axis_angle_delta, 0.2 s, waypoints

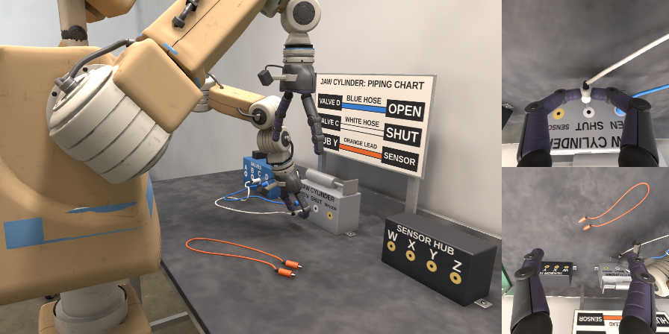R 404 -68 290, 0 0 -100, 0 100 0, 126, tips 0 -74 146, 0 74 147. L 549 104 40, 37 -1 -93, 3 100 0, 9, tips 0 14 129, 0 -12 130. Base. Camera -28 -675 426, 46 85 -25, 88 -48 1

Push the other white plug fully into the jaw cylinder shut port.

right rotation: 0.77 -0.64 -0.05 0.1
left position: 0.7 -0.1 0.1; rotation: 0.00 0.04 1.00 2.7; gripper: 0.0; thumb: 0.0 -0.6 -0.3; index: 0.0 1.0 -0.5
base: 0.0 0.0 0.0
